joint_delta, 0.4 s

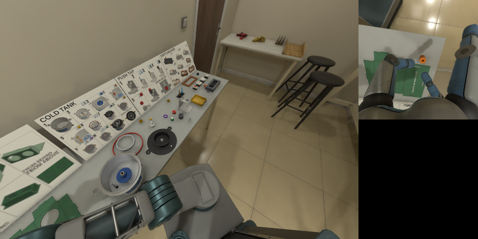R joints -83 -12 48 50 0 82 13, 28 669 103, 0 -1 -100, 12 99 -1, 29, tips 0 -25 156, 122 0 140, 0 24 155, -122 0 140. Torso joints 562. Base. Camera 9 131 679, 58 -28 -77, -43 -90 0

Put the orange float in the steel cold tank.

R486510558452503484500513t500494502i502500499m500507503r498500498 B500500500
